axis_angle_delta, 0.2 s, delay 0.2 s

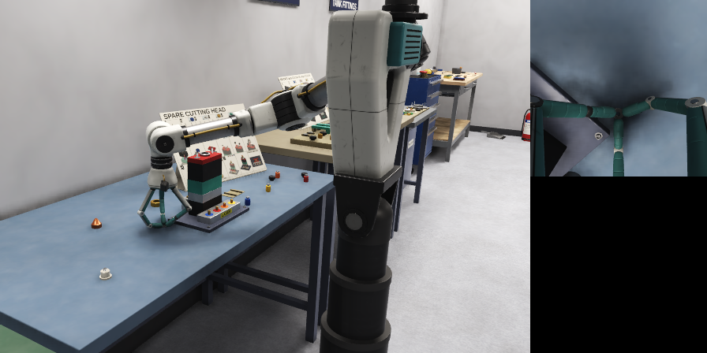R 641 -147 -20, 0 0 -100, 96 27 0, 11, tips 0 -11 167, 11 6 168, -10 6 168. Base. Camera -237 823 548, 47 -84 -29, -87 -49 3

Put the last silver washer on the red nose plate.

position: 0.0 0.0 -0.1; rotation: 0.38 0.88 -0.29 0.1; gripper: 0.0; thumb: 0.0 0.6 -0.3; index: -0.9 -0.5 -0.5; middle: 0.9 -0.6 -0.5
base: 0.0 0.0 0.0
